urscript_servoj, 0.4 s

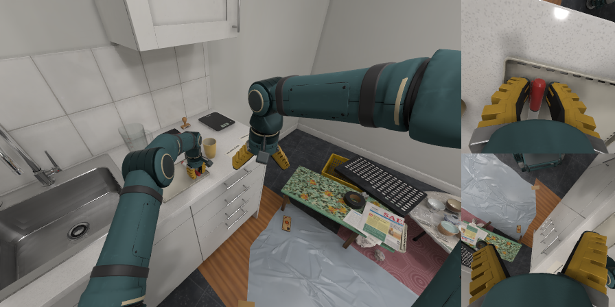R joints -23 15 3 105 -20 71 34, 459 -74 312, 0 0 -100, 0 100 0, 87. L joints -4 68 -9 52 -13 61 56, 720 170 17, 0 0 -100, -75 66 0, 27. Torso joints 161. Camera 95 1 658, 77 1 -64, 1 -100 0
servoj([-0.3927, 0.2625, 0.0597, 1.8240, -0.3494, 1.2339, 0.5978]) # right
rq_move(1) # right
servoj([-0.0617, 1.1922, -0.1563, 0.9108, -0.2354, 1.0603, 0.9752]) # left
rq_move(177) # left
set_torso([0.161])

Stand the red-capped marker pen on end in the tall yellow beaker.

rq_move(197) # left
